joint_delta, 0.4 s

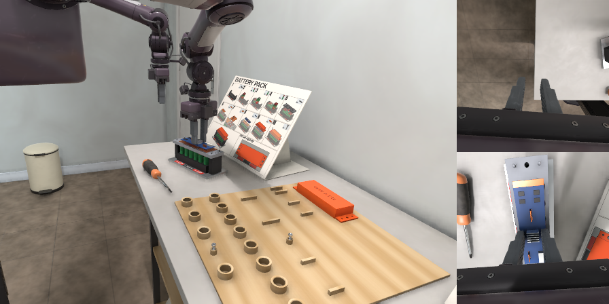R joints 89 -1 -111 70 -70 7 69, 496 41 97, 0 0 -100, 100 5 0, 25. L joints 107 48 -124 83 -71 14 -78, 540 341 171, 0 0 -100, -37 -93 0, 23. Torso joints 838. Base. Camera -64 -695 389, 64 69 -34, 74 -67 5

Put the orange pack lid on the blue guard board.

R503502503504497500501504 L501501500502500499501500 B500500500
